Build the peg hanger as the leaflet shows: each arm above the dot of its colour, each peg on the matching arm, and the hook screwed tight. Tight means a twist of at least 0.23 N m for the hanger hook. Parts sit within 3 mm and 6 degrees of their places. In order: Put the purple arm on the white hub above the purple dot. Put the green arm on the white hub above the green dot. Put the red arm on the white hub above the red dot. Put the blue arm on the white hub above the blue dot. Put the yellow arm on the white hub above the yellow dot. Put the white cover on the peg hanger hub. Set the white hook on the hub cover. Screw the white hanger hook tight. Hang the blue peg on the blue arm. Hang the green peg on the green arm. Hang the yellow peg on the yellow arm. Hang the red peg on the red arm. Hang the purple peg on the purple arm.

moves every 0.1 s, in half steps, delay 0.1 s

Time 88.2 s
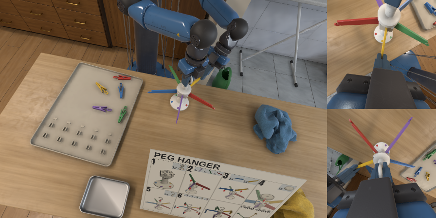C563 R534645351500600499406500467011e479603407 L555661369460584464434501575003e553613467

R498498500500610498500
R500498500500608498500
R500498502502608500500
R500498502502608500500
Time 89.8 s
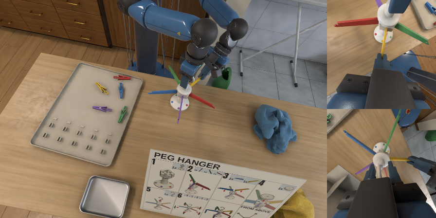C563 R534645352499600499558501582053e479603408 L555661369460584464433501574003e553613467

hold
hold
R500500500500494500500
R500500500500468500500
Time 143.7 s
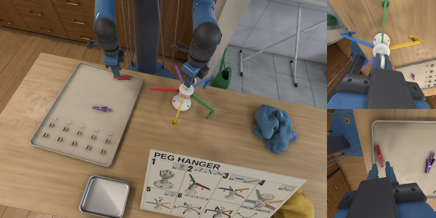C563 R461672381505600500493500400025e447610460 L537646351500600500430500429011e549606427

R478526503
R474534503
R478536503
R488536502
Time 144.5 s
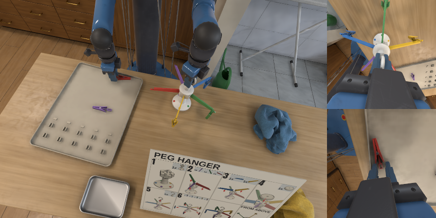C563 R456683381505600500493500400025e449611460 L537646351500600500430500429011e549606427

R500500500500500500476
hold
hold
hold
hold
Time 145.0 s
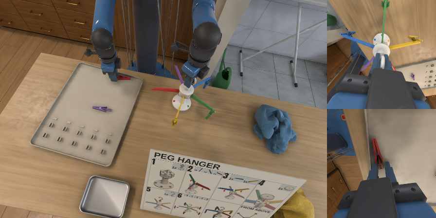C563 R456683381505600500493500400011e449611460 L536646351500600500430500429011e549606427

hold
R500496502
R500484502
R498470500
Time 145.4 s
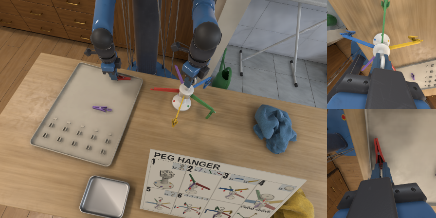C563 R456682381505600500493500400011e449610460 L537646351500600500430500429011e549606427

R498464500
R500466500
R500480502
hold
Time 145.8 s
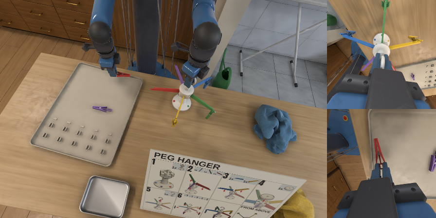C563 R456675381505600500493500400011e449610461 L537646351500600500430500429011e549606427

R500500500
hold
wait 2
R506496496500512494500
R512494492502528486500
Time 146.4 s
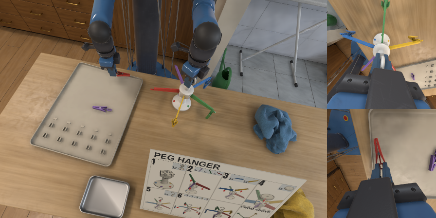C563 R456675381506600500492500400011e449610461 L537646351500600500430500429011e549606427

R520492487505546478500
R525490481509560470500
R527488479513568466500
R527486477519570465500
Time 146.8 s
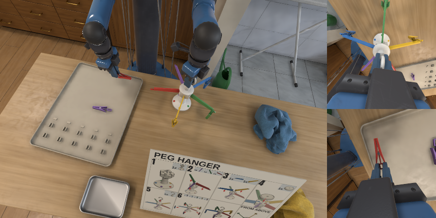C563 R461673378524597499456510411011e452611457 L537646351500600500430500429011e549606427

R529484475525570463500
R529486477529568463500
R529484477533566463500
R529484477537564463500
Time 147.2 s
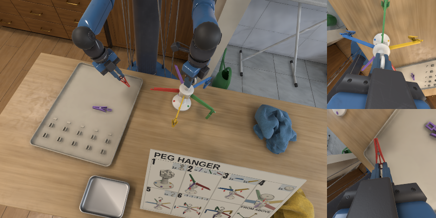C563 R467670372549587498425541449011e453612451 L537646351500600500430500429011e549606427

R527482477543562463500
R527482477547558462500
R527482477549554462500
R527482477553550462500
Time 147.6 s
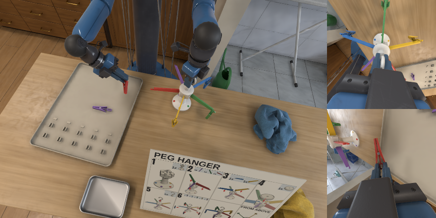C563 R473666367570571497429570503011e452613444 L537646351500600500430500429011e549606427

R527482477557548462500
R527482477559544462500
R525482479563538462500
R523480477565534462500
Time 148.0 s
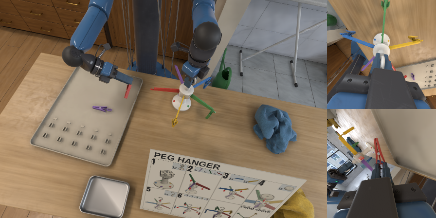C563 R479663362587550496461573556011e450613437 L537646351500600500430500429011e549606427

R523480477567530464500
R523482479569526464500
R523486479571520462500
R523488477569516462500
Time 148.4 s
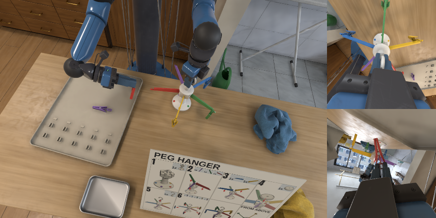C563 R484659357596528496490545589011e448613431 L536646351500600500430500429011e549606427

R533496481557510470500
R544504485541506479500
R546504492524502487500
R542502497
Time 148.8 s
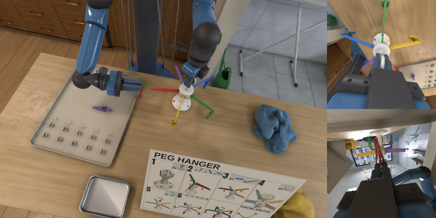C563 R491659353600507495504504600011e447612422 L536646351500600500430500429011e549606427

R524502499
R506500502 L500498502
hold
hold
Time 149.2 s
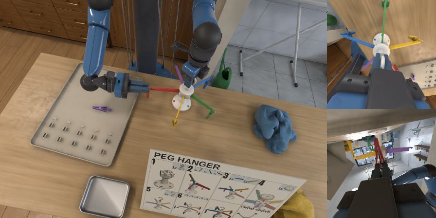C563 R497659353600505496504500600011e448612422 L537646351500600500430500429011e549606427

R500500500
R502500500
R508502500
R510502500
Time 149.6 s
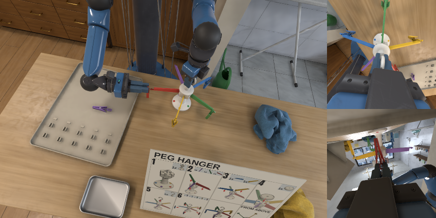C563 R497659352600505496504500600011e448612421 L536646351500600500430500429011e549606427

R512500500
R512498500
R512500502
R514500502
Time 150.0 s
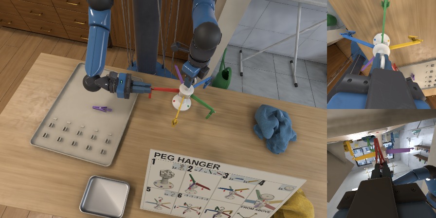C563 R500659352600505496504500600011e448612421 L537646351500600500430500429011e549606427

R514500502
R510502502
R504508502
R500510500
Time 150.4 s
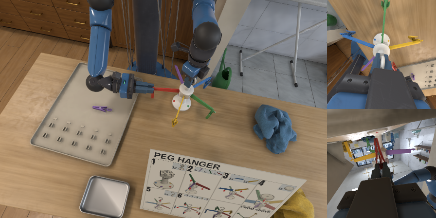C563 R503660352600505496504500600011e449612421 L537646351500600500430500429011e549606427

hold
hold
hold
hold
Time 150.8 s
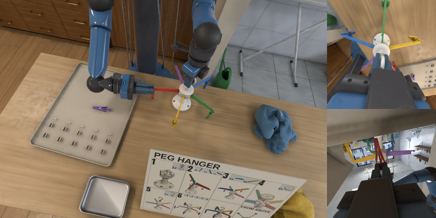C563 R503661352600505496504500600011e449612420 L537646351500600500430500429011e549606427

R500500502500500500515
hold
hold
R500498500
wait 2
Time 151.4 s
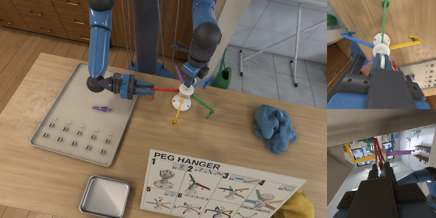C563 R503661352600505496504500600026e449612420 L537646351500600500430500429011e549606427

hold
hold
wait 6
R492500500
R476498501
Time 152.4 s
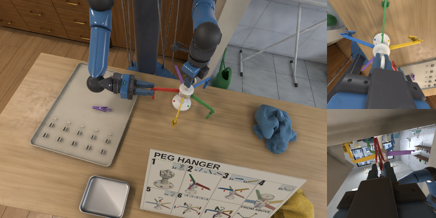C563 R503661352600505496504500600026e449612420 L537646351500600500430500429011e549606427

R458498501500500506500 L500498500500496500500
R440504498503500520500 L500498500500490500500
R434510490505500538500 L500498500500482500500
R435518484506500560500 L500498500500474500500
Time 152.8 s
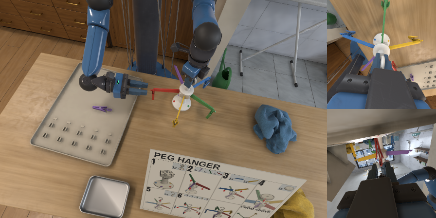C563 R494661352599512495505500600026e447612422 L537646351500600500432500426011e549606427

R437524478508500576500 L500498502500466500500
R437524476509502580500 L502498502500460500500
R435522476507502580500 L502498500500456500500
R431520474507504580500 L502498500500456500500
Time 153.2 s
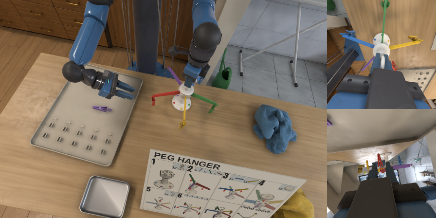C563 R479666348580560497506497600026e448613426 L537646351500600500453500412011e549606427

R429518474507504580500 L500498500500454500500
R427516476507504580500 L500498500500454500500
R429512478507504578503 L500498500500454500500
R435506480506502572500 L500498502500454500500
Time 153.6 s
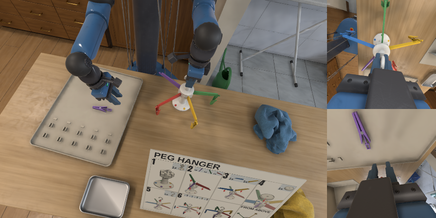C563 R464670342532595499511497599026e449612423 L537646351500600500486500401011e549606427

R447504484504502562500 L502498502500456500500
R462502487502502546495 L502498502500456500500
R476500493501500528500 L500498500500458500500
L500498500500462500500
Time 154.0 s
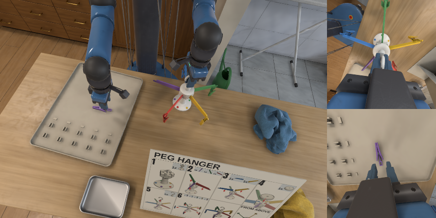C563 R451671338485599502515500599029e452611417 L537646351500600500525500403011e549606427

L500498502500470500500
L500498502500478500500
L500498502500484500500
hold
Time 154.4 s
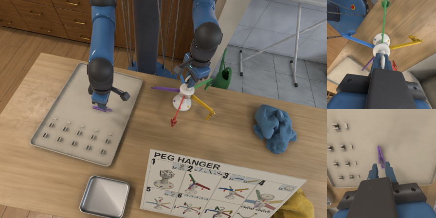C563 R451671338483599502514500599024e452611417 L537646351500600500545500410011e549606427

R500500500 L500498500
hold
hold
hold
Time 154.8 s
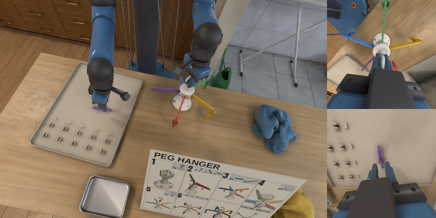C563 R451671338483599502514500599024e452611416 L537646351500600500546500411011e549606427

hold
hold
R510512500
R520526497
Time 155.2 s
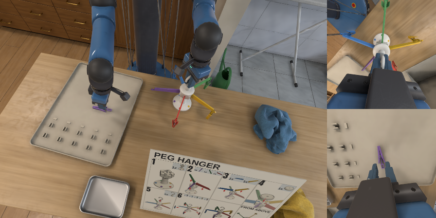C563 R451672338483599502514500599024e452611416 L537646351500600500546500411011e549606427

R522534497
R520536497
R512534498500500500500
R504528500
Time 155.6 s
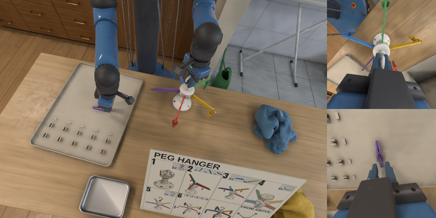C563 R455678338483598503514500599024e453611415 L537646351500600500546500411011e549606427

R500516502
hold
hold
R498498500500500500476
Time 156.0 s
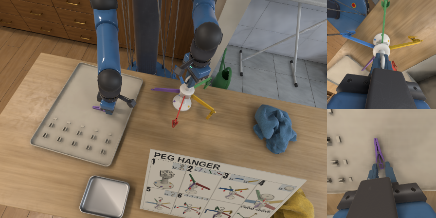C563 R455683337483598503514500599024e454610414 L537646351500600500546500411011e549606427

hold
R500500500
hold
hold
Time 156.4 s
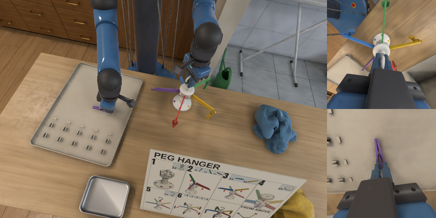C563 R455682337483598503514500599011e454610414 L537646351500600500546500411011e549606427

hold
R500498502
R500484502
R500470500
R500464500
R500466502
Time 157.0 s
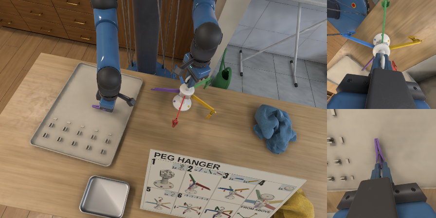C563 R455679337483598503514500599011e454611415 L537646351500600500546500411011e549606427

R500478500
hold
hold
hold
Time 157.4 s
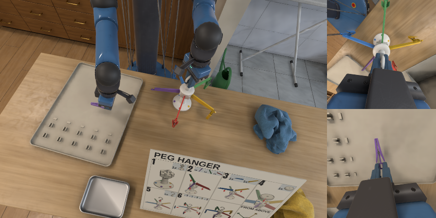C563 R455675337483598503514500599011e453611415 L537646351500600500546500411011e549606427

hold
R508492504500500490500
R518484509499498476500
R531476515497498460500
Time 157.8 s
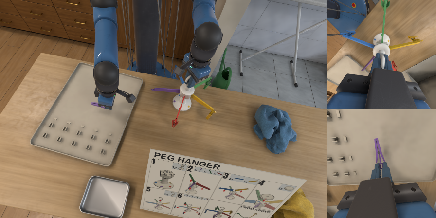C563 R457673338491600502514499599011e453611416 L537646351500600500546500411011e549606427

R541470519496498448500
R551464522496496436500
R557462526496496426500
R557464526493496422500
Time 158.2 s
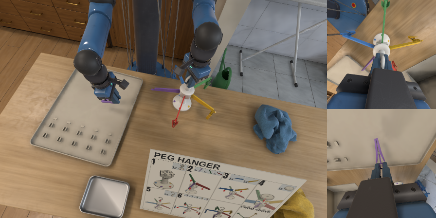C563 R468666343537593499510497599011e450612423 L537646351500600500546500411011e549606427

R557468526493496422500
R557474526493496422500
R555476526492498424500
R551480526492498424500
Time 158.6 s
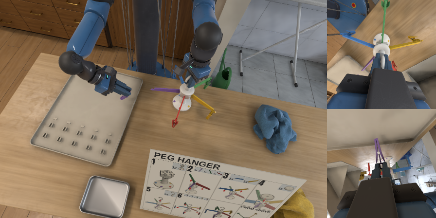C563 R479660348578563497506497600011e448613427 L537646351500600500546500411011e549606427

R549484524492498426500
R551494516494500446500
R554504510497500468500
R550506504500500486500
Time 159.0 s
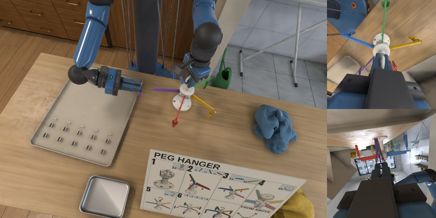C563 R490658352598522496504500600011e448613427 L537646351500600500546500411011e549606427

R538504501500500496500
R520502501
R506500500
hold
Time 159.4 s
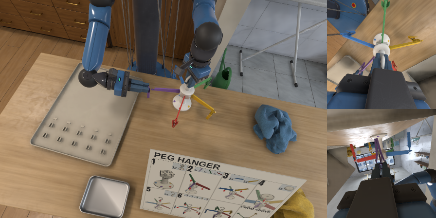C563 R497659352598518496504500600011e449613426 L537646351500600500546500411011e549606427

hold
R504500500
R510500500
R512500500
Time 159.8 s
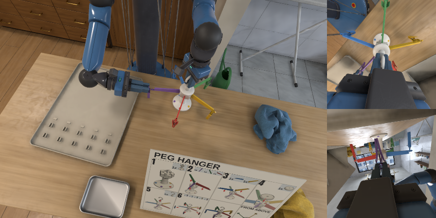C563 R498659352598518496504500600011e449613426 L537646351500600500546500411011e549606427

R514500500
R514500500500500498500
R512498500
R512498500
